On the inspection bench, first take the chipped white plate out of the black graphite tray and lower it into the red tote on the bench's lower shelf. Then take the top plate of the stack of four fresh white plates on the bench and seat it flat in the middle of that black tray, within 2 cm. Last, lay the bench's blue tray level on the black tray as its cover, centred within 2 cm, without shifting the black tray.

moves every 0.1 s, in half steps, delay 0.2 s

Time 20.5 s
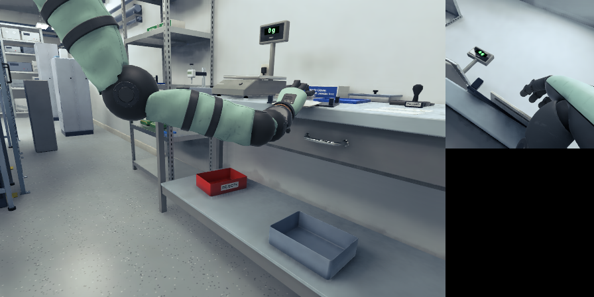C515 R554520445546539580519408533096t515481619i527612620m505614621r483613618l461599605e460507365

R505486506512500492500t500503502i499495503m500495503r500495502
R505488503510500494500t500504503i499495503m500495502r500495501l501496502
R503488503509500495500i499493502m500495501r500495500
R501490504507500496500t500505502i499494501m500495500r500495500l501496502
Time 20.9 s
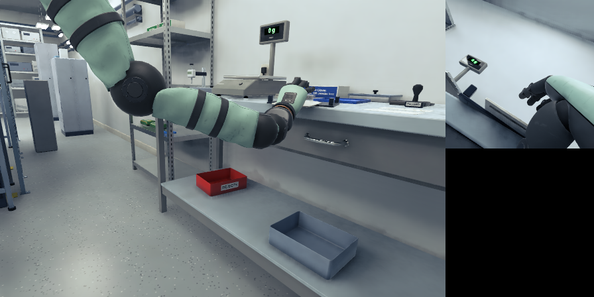C515 R555516446548528583514404524096t515484621i526607624m505607625r484605622l462594607e463505366

Rt500506502i500496500m500495500r500495500l501497501
Ri500500499m500495500r500495500l501496501
Rm500494500r500495500l501496501
Rt500503500i500503498m500495500r500495500l501496500
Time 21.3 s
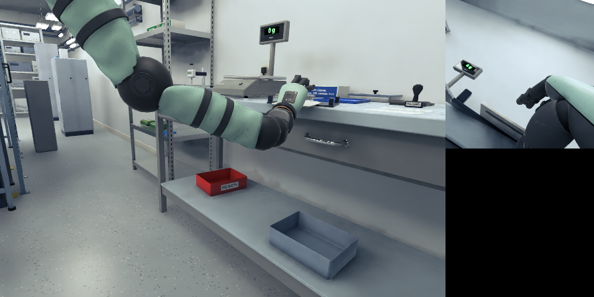C515 R555514447549524584512403521093t515490624i525596627m505601625r485599622l463588610e465504367

Rt500505500i500504498m500495500r500495500l500499499
Rt500505500i500504498m500495500r500495500l500501499
Rt499506500i501509498m500495500r500495500l499503498
Rt499506500m500495500r500495500l499503498
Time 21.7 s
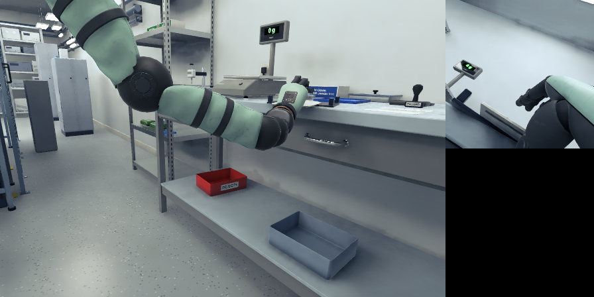C515 R555514447549524584512403521085t516495624i525595627m505595625r485593622l465581611e465504367

Rt500506500m500495500r500495500l499504498
Rt500505500m500495500r500495500l498508498
Rt500505500m500495500r500495500
Rt500505500m500495500r500495500
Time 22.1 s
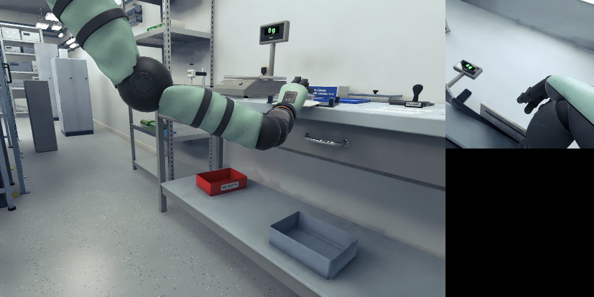C515 R555514447549524584512403521078t515502624i526601626m505589625r486587622l465580611e465504367

Rt500505500m500495500r500495500
Rt500505500m500495500r500495500
Rt500505500m500495500r500495500
Rt500505500m500495500r500495500
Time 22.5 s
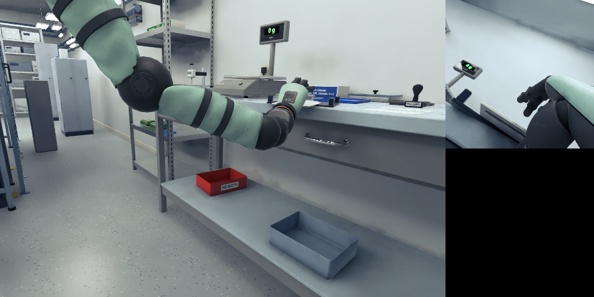C515 R555514447549524584512403521069t515508624i526602626m505582625r486580622l463588610e465504367

Rt500504500m500495500r500495500
Rt500504500m500495500r500495500
Rt500504500m500495500r500495500
Rm500495500r500495500
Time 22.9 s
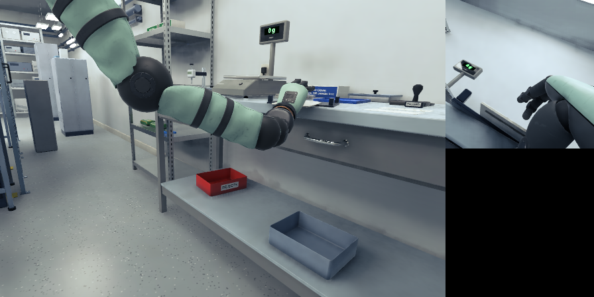C515 R555514447549524584512403521061t515513624i526602626m505576625r487574622l463588609e465504367

Rt500503500m500495500r500495500
Rt500503500m500495500r500495500
Rt500503500m500495500r500495500
Rt500503500m500495500r500495500
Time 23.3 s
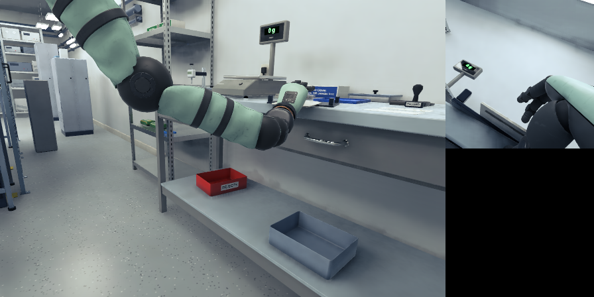C515 R555514447549524584512403521054t515517624i526602626m505570625r487568622l463588609e465504367

Rt500503500m500495500r500495500
Rt500503500m500495500r500495500
Rt500503500m500495500r500495500
Rt500503500m500495500r500495500
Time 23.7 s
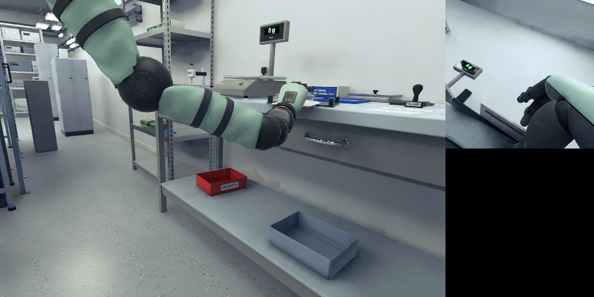C515 R555514447549524584512403521047t515521624i526602626m505564625r488562622l463588609e465504367

Rt500503500m500495500r500495500
Rt500503500m500495500r500495500
Rt500503500m500495500r500495500
Rt500503500m500495500r500495500
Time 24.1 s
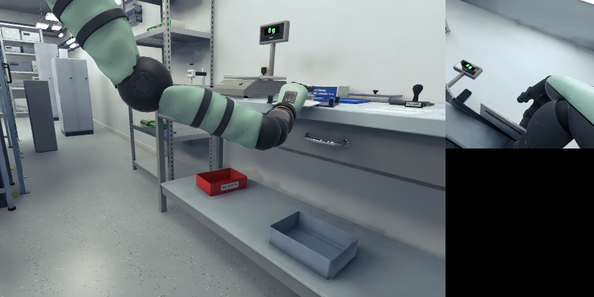C515 R555514447549524584512403521041t515524624i526602626m505558625r488556622l463588609e465504367

Rt500503500m500495500
Rt500504500m500496500
hold
Rt500504500
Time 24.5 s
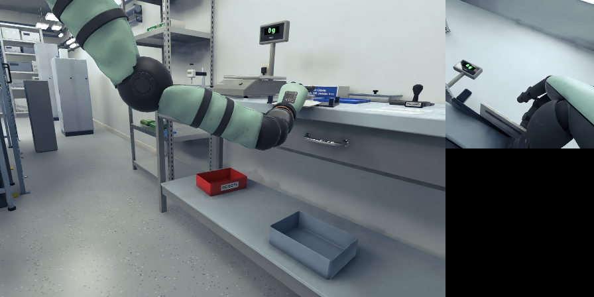C515 R555514447549524584512403521034t515527624i526602626m505552625r489551622l463588609e465504367

Rt499504500
hold
Rt500504500
Rt501506498i500498501m500498499r498521500
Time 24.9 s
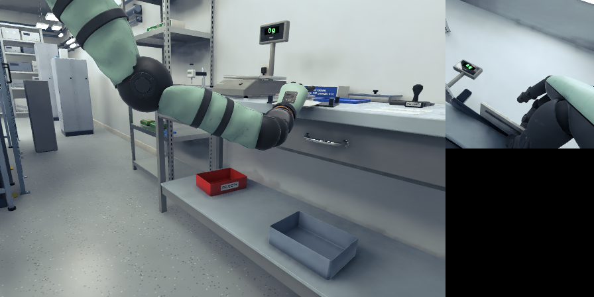C515 R555514447549525584512403521030t515532625i526602626m505551625r489551622l463588609e465504367

Rt502519493i499490502m500494497l500499500
Rt504529486i499483503m500491495
Rt503528486i499484502m500489494
Rt503524488i499489501m500486493r500501500
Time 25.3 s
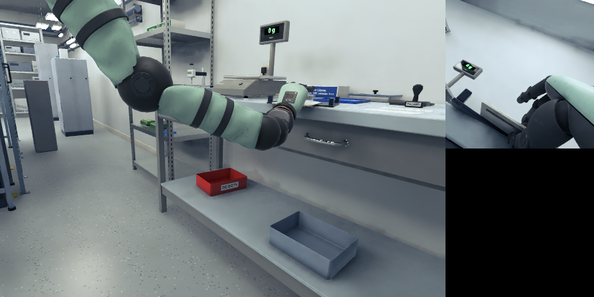C515 R555514447549524584512403521019t515538623i525593628m505552626r487570622l464585610e465504367

Rt503521490m500484492r500499500
Rm500483491
hold
Ri500499500
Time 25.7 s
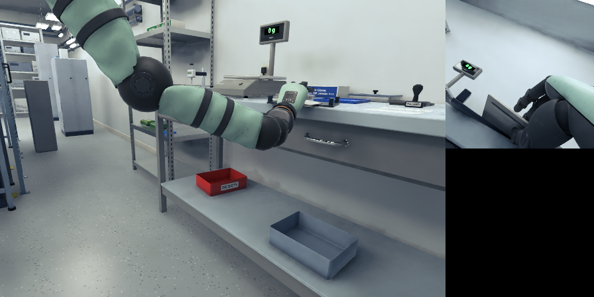C515 R555514447549524584512403521012t515540622i524581629m505553626r487571622l464583611e465504367

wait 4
R501502502
hold
Rt502521490m500482490
hold
hold
